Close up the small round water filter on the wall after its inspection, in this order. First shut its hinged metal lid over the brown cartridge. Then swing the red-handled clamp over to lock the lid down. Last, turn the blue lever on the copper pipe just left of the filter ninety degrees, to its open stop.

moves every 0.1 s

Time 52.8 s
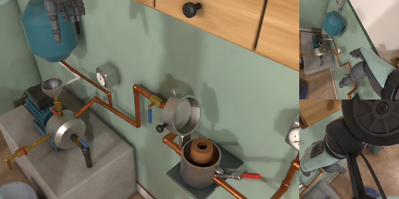C540 R443590440500600500506500600096t515488623i521606624m504606625r487607622l472604602e396553332

Rt500501500i500499500m500499500r500499500l500499500
R504503501501503501500t500512501i500488501m500488500r500488500l500491505
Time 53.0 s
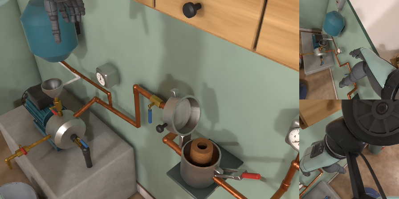C540 R443590440500600500506500600096t515488623i521605624m504606625r487606622l472604602e396553332

R512507503503508503500t500511501i500487501l500492504
R526517506507518506500i500494501m500489500r500489500
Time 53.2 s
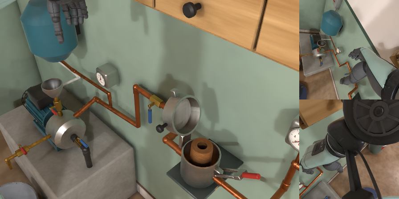C540 R446592441498600502512498599081t515498624i521594625m504596625r488596622l472596607e396553332

R541527508512528509500t500505500i500497500l501496502
R553535507517537511500t500505501i500497500m500499500
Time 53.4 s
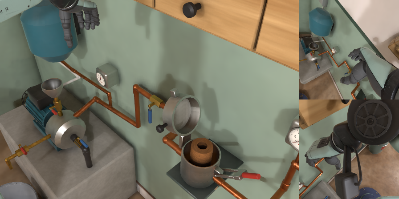C540 R453597443493599511530491595077t515501624i521593626m504593625r488593622l473593608e395552333

R558539504521542513500t500512501i500492500m500499500
R557539498524544513500t500501500i500499500
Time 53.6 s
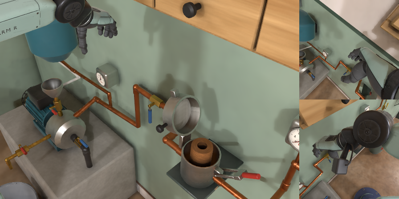C540 R464604444490596527555483582069t515507625i521589626m504593625r488593622l473594608e393552334

R553538492525544513500t500497500
R547534485527543512500t500494499i500503500
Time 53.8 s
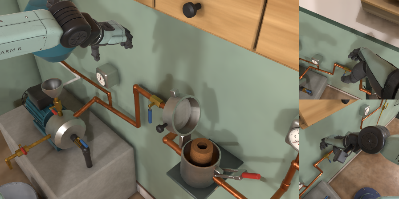C540 R473610443492589544576477560073t515503625i521591626m504592625r488592622l473594607e392552335

R543532479528543511500
R537529470528543509500
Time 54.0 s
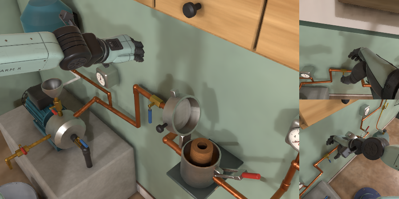C540 R481615439500580560591475533075t515502624i521592626m504592625r488592622l473594607e392552335

R532527463528542508500
R527524454529543506500
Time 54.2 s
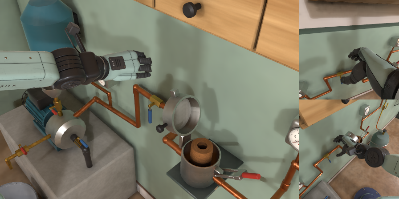C540 R487620433514568572597476504075t515501624i521592626m504592625r488592622l473594607e391552334

R523522447529543504500e501501493
R520520439526544500500
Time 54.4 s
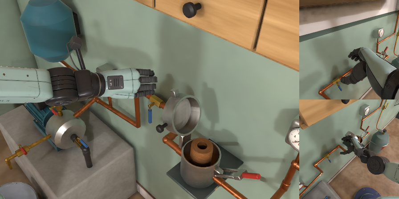C540 R492623423533555577594480474075t515501624i521592626m504592625r488592622l473594607e390552333

R518518433521544495500
R518516436511541490500
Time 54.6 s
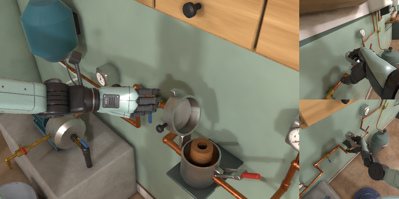C540 R495625414550547573586482453075t515501624i521592626m504592625r488592622l473594607e390552334

R519514444501537485500
R517511461493528485500
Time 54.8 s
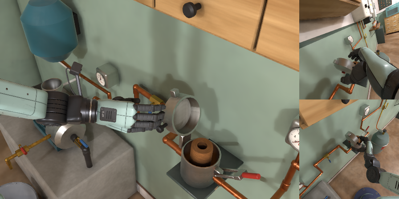C540 R500628400573539556567474430075t515501624i521592626m504592625r488592622l473594607e390551344

R512508476490518488500
R507504488492510493500
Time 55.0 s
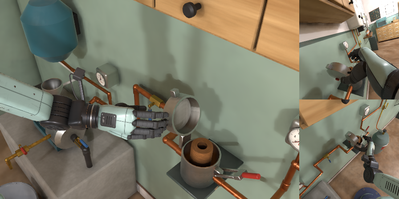C540 R502629396580537548559467427075t515501624i521592626m504592625r488592622l473594607e390551357

hold
hold
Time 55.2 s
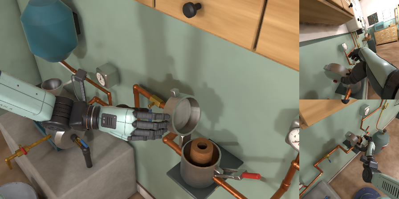C540 R503629395582537543556463426075t515501624i521592626m504592625r488592622l473594607e390551362

R500501501500500499500
hold
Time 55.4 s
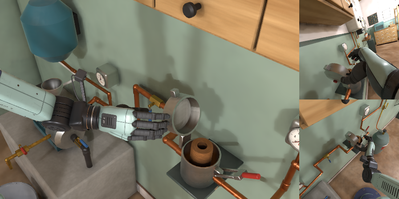C540 R503629395582537543556463426075t515501624i521592626m504592625r488592622l473594607e390551362

hold
R501500500
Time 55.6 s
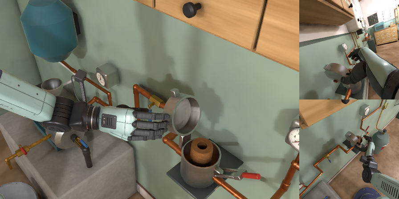C540 R503629395583536543555462426075t515501624i521592626m504592625r488592622l473594607e390551363

R505502504
R510504510
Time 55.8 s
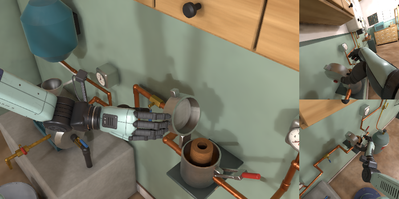C540 R504630396583536543555462426075t515501624i521592626m504592625r488592622l473594607e391551365

R517506517
R521508520
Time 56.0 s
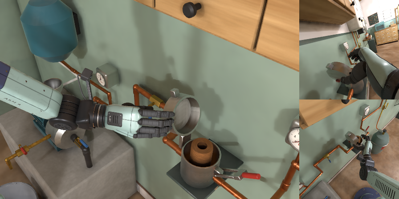C540 R507631399583536543555462426075t515501624i521592626m504592625r488592622l473594607e391553371

R522508520
R520506516
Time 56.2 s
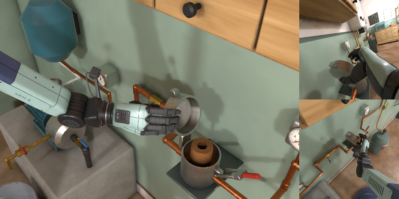C540 R511633402583536543555462426075t515501624i521592626m504592625r488592622l473594607e393555380

R518502507
R516498499501500501500
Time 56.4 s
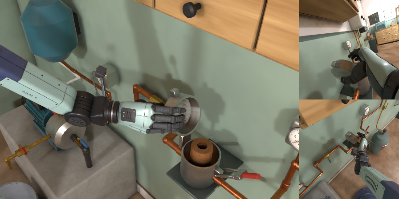C540 R514633404583536543555462426075t515501624i521592626m504592625r488592622l473594607e394557384

R516495490503500503500
R518492483506500505500
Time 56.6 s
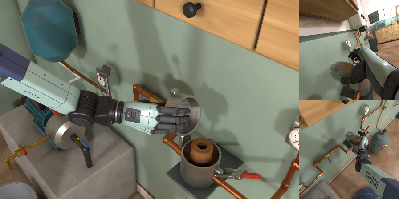C540 R517632402582537544556465425078t515499624i521592626m504592625r488592622l473594607e395557384

R524492474509500507500
R530495467512500509500t500504501
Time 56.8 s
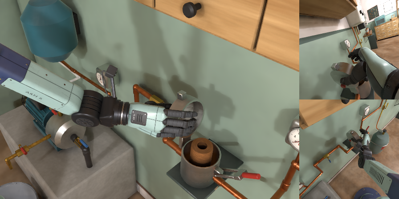C540 R521631397580538547558473423078t516498624i521592626m504592625r488592622l473594607e396555381

R534502463513500510500t500505501
R534509462513500511500t499506501
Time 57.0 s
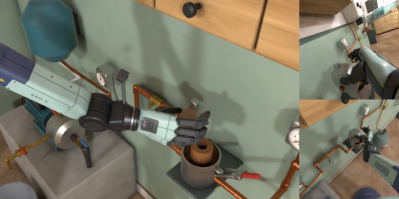C540 R527631391577539550560483422078t516499624i521592626m504592625r488592622l473594607e399555378

R533518463513500511500t499507501
R530526465513500511500
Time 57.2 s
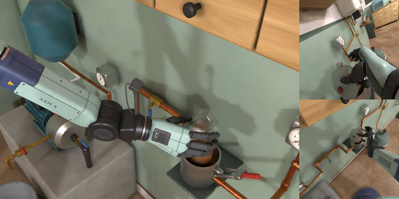C540 R533634384574539554561494421076t515501625i521592626m504592625r488592622l473594607e404555377

R526532469513501510500t499505500
R522536474513501510500t499504500
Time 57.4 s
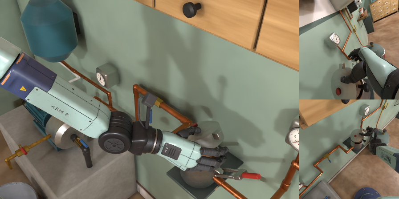C540 R538640379572539557560504420073t516503625i521592626m504592625r488592622l473594607e412556375

R516534482511500509500
R511530487509500507500
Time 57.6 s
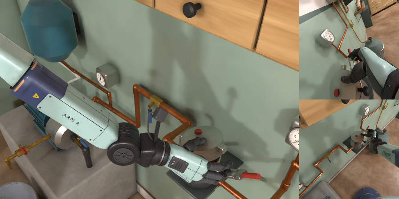C540 R540647376570539560560513421073t515504625i521592626m504592625r488592622l473594607e419558373

R506522493506500505500t499501500
R504517495504500504500
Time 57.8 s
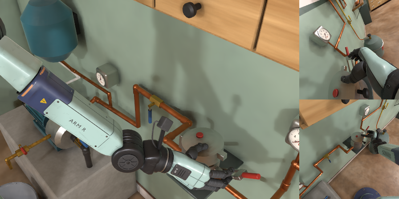C540 R541650375569538561559517421072t515504625i521592626m504592625r488592622l473594607e423559371

R502510497t499500500
R502508498502500502500
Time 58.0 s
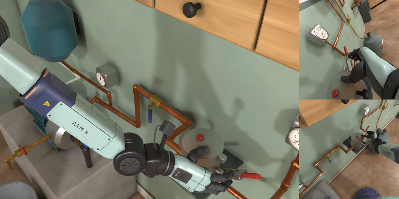C540 R542652374569539562559520422072t515504625i521592626m504592625r488592622l473594607e425559370

R501505500t499499500
R501505500
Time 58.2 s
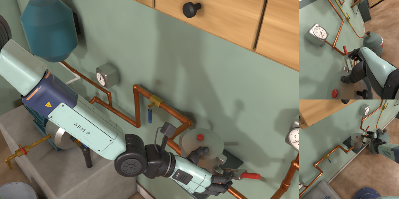C540 R542653374568538562559522422073t516503625i521592626m504592625r488592622l473594607e426559370

R500505500501500501500t498499500
R501505500
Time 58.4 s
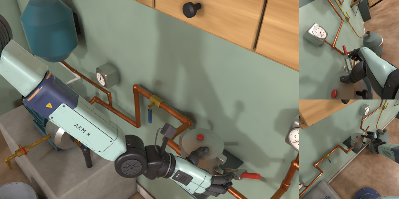C540 R542654374568538563559523422074t518502625i521592626m504592625r488592622l473594607e426560369

Rt496499500
Rt494500499
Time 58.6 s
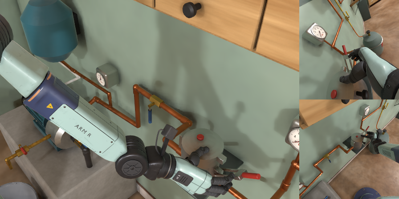C540 R542654374568538563559523422075t518501624i521592626m504592625r488592622l473594607e427560369

hold
Rt493500499
Rt492501500
R500501499
R503499494500500500500t491501500
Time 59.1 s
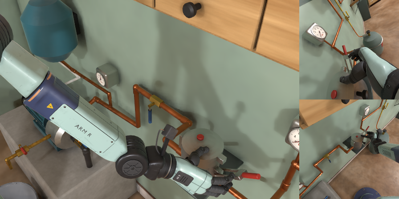C540 R542654374568538563559523422076t518501624i521592626m504592625r488592622l473594607e427560369

R508498488501500499500
R518500480504499499500t491502499
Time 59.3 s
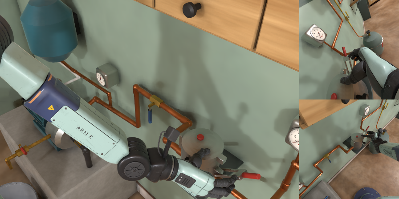C540 R544653371568537563559524423077t514499624i521592626m504592625r488592622l473594607e427560367

R526503477506498499500t493504500
R531506483508498499500t499502500
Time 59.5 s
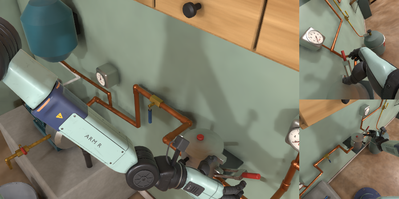C540 R549654367567534566560527425074t508502624i521592626m504592625r488592622l473594607e432561363

R530506496509498498500t505500501
R523503509508498498500t506499501
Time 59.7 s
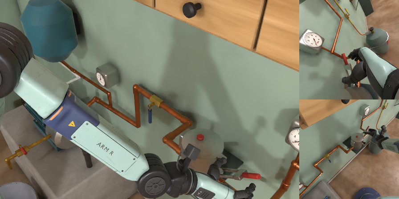C540 R553655366567530568561530427074t510502624i521592626m504592625r488592622l473594607e437563360

R515497515507498498500t504499500
R504490517503499498500t502500500
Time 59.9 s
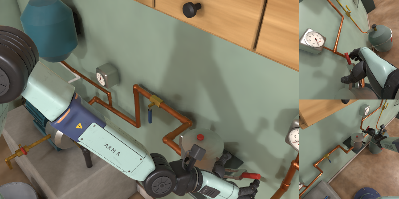C540 R557654370566525570563533429075t514502625i521592626m504592625r488592622l473594607e440565359

R496486516499500496500
R487482518494500494500
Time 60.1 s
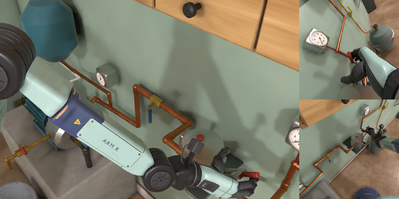C540 R556652372567525570563530429076t515502625i521594625m504592625r488592622l473594607e438564360

R482480521491500491500
R478481525489500490500e475493530
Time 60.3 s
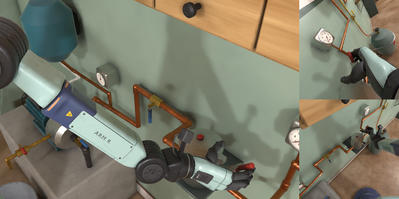C540 R552648376568525568565523427076t515502625i521594625m504592625r488592622l473594607e434563364

R477484527489500489500i500497500e477495530
R478489525490500490500i500496500e480497526
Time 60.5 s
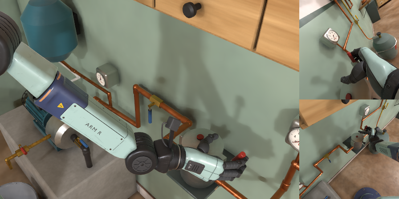C540 R548646381570526567566513426076t515502625i521594625m504592625r488592622l473594607e430561370

R481494522491500492500
R485497517493500494500i501496500
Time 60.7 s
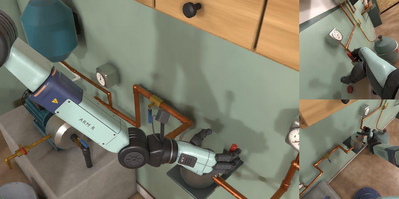C540 R545645385571526565566506425075t515502625i520593625m504592625r488592622l473594607e427561374

R489498513495500496500
R492500509497500497500
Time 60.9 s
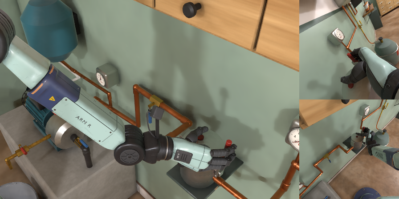C540 R543644387572526564566503425075t515502625i521591625m504592625r487593622l473594607e426561376

R494500507498499497500
Ri500498501
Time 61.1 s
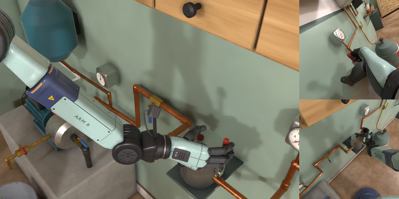C540 R543644388572526564567501425075t515502625i521591625m504592625r487594622l472594607e425561377

R498500502
Ri500498501r500498500
Rr500497500
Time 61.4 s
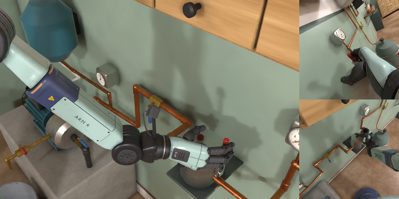C540 R542644388572525565567500426075t515502625i521593625m504592625r487594622l472595607e425561377

Rm500499500l500499501
R499500501t500505500i500499500m500500499r501499500l500501500
R497499495t500511500i500499500m500500499r501500500
R493497487499501500500t500511500i499500500m500501500
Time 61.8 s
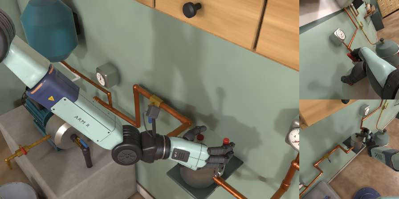C540 R542644388572525565567500426072t515506625i521593625m504593625r488594622l472595607e425561377

R480493476499502501500t500510500i500499500m500500501l500501500
R465491472498502501500t500504500l500502499
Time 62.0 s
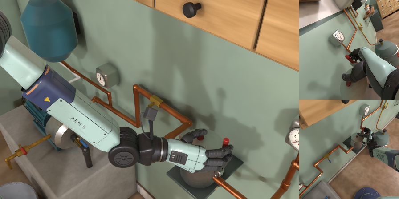C540 R540643384572526564566500425065t515513625i521593625m504593625r488594622l472596607e423560374

R447495484498502501500t501506499i500494500m500496500r500499500l500501500
R436502503498502501500t500501500i500495500m500496500r500495500l500496502
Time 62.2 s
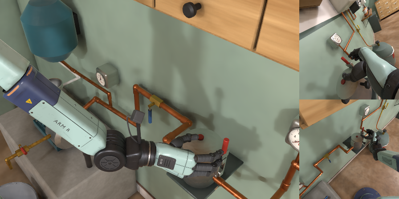C540 R531642379573527563565499424061t515516625i521591625m504592626r488594622l473595607e416556370

R433511524498502502500t500502500i500488500m500488500r500488500l500489502
R437518537t500501500i500488500m500488500r500488500l500491502
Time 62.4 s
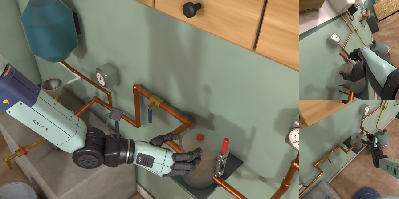C540 R519643383574529561564499423055t515517624i521586625m504588626r488589622l472591609e408554368

R444525548499501501500i500488500m500488500r499488500l500486501
R450529553499501501500t500502500i500495500m500495500r499495500l500495500
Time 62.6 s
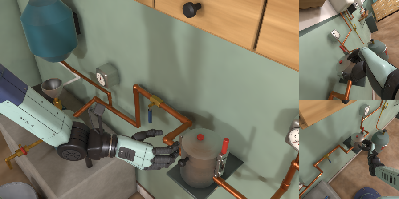C540 R510646389574530561564499423047t515517624i521579625m504581626r488582622l473585609e405553369

R457533557498501501500t500499500i500499500r500494500l500494500
R463535559498501501500t501514498i500492499m500496499l500497500
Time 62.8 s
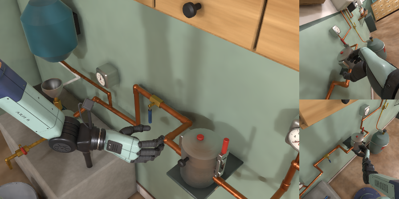C540 R500653401574531559563499422043t515518624i521576625m504577626r487578622l473579609e406555376

R469537561t500501500i500499500m500497500
R475539563499501501500t500509498i500494499m500496499
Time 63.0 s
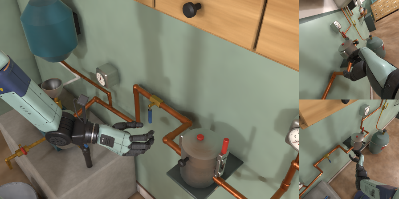C540 R496658409575532559562498422034t516524624i521572625m504575625r488575622l472578609e407559386

R481541564499501501500t499494501i500503500m500500501
R488543564499501501500m500501500
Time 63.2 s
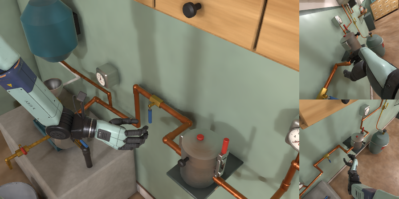C540 R491667424575532558562498421032t515525623i521571625m504574625r488575622l472577609e409564397

R496543564m500501500
R503544562499501500500
